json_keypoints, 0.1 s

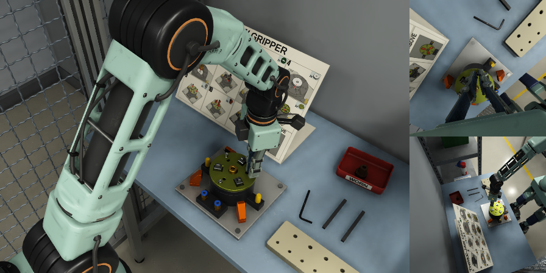R 486 -14 108, 0 0 -100, -57 -82 0, 8. Base. Camera -28 -317 867, 50 45 -74, 67 -74 1
{"arm": {"points": [486.7, -13.8, 227.7, 494.2, -2.2, 107.6, 478.4, -25.3, 107.7]}, "base": [0.0, 0.0, 0.000]}

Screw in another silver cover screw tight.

{"arm": {"points": [488.1, -14.0, 226.7, 499.1, -7.7, 106.6, 476.3, -19.9, 106.7]}, "base": [0.1, -0.1, 0.000]}
